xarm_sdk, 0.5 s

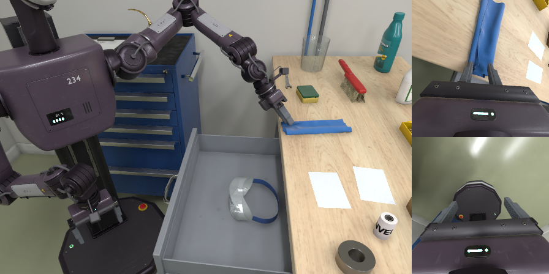R 318 -61 17, 0 0 -100, 0 -100 0, 110. L 443 609 183, 56 30 -77, 80 -44 41, 33. Camera 954 -94 737, -66 46 -59, 60 80 -5
right.set_servo_cartesian([318.1, -61.1, 16.9, 179.9, 0.1, 0.0])
right.set_gripper_position(850)
left.set_servo_cartesian([443.0, 608.6, 183.4, 152.0, -28.7, 75.7])
left.set_gripper_position(255)

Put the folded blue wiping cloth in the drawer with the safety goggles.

right.set_servo_cartesian([318.1, -61.1, 17.0, 179.9, 0.1, 0.0])
left.set_servo_cartesian([437.7, 613.9, 210.3, 155.5, -27.5, 63.1])
